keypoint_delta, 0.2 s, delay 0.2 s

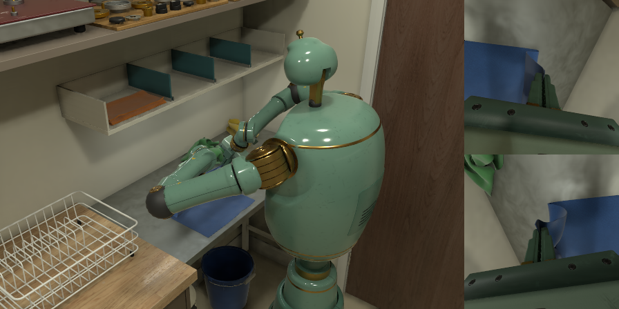R -40 927 1624, -43 84 33, 67 54 -51, 2. L -192 926 1423, -42 84 33, -67 -53 51, 3. Base. Camera 1919, 0 48 88, 100 1 0

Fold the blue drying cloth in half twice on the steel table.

R526526482500499501494495506 L523527482498498500491494504 B500500500
